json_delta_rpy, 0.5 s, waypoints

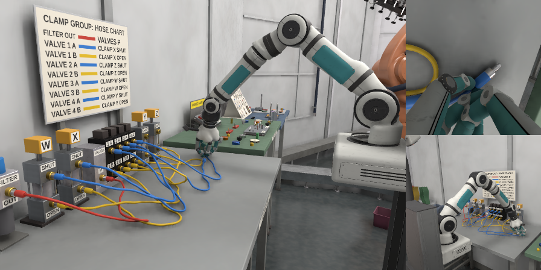R 693 -130 16, 24 -25 -94, -58 -82 7, 16, tips 0 -10 146, -20 6 93, 17 23 146, 0 9 146, 13 4 124. Base. Camera 159 1069 393, 40 -89 -22, -91 -41 1

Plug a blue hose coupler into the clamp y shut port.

{"arm": {"position": {"x": 0.2, "y": 0.1, "z": -0.4}, "grip": 0.14, "thumb": {"thumb_x": 0.0, "thumb_y": 2.9, "thumb_z": -7.2}, "index": {"index_x": 0.0, "index_y": -0.1, "index_z": 0.3}, "middle": {"middle_x": -0.1, "middle_y": -0.3, "middle_z": -0.1}, "ring": {"ring_x": -9.8, "ring_y": 3.8, "ring_z": 2.7}, "little": {"little_x": 0.5, "little_y": 0.7, "little_z": -1.5}}, "base": {"forward": -0.1, "left": -0.1, "turn_left": 0.0}}
